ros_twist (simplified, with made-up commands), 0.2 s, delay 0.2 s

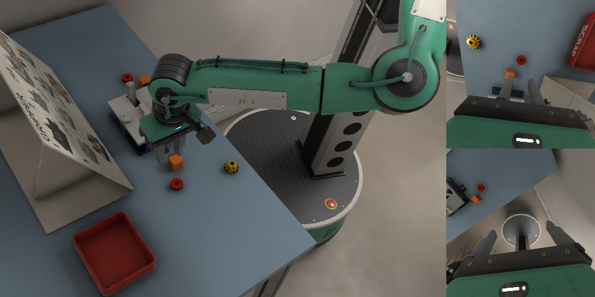R 494 -79 217, 0 0 -100, 0 -100 0, 110. L 560 372 88, 0 1 -100, 93 37 0, 33. Base. Camera 691 951 889, -24 -57 -79, -96 24 12

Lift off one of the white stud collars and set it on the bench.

right_twist: {linear: {x: 0.000, y: 0.000, z: 0.000}, angular: {x: 0.00, y: 0.00, z: 0.00}}
right_gripper: {position: 0.110}
left_twist: {linear: {x: 0.104, y: -0.197, z: 0.059}, angular: {x: 0.00, y: 0.00, z: 0.00}}
left_gripper: {position: 0.033}
cmd_vel: {linear: {x: 0.000, y: 0.000}, angular: {z: 0.00}}
